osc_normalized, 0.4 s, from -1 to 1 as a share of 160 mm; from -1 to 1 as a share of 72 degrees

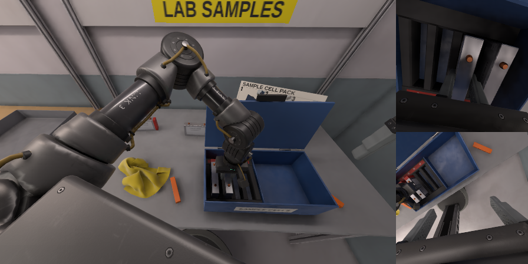R 372 -266 1207, 0 0 -100, 0 -100 0, 110. L 394 7 884, -1 0 -100, -34 94 1, 27. Base. Head 22 47. Camera 124 30 1417, 63 25 -73, 37 -93 0

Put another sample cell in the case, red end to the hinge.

[0.000, 0.000, 0.000, 0.000, 0.000, 0.000, -1.00, -0.003, 0.000, -0.016, -0.003, -0.003, 0.000, 0.24, 0.000, 0.000, 0.000, 0.000, 0.000]
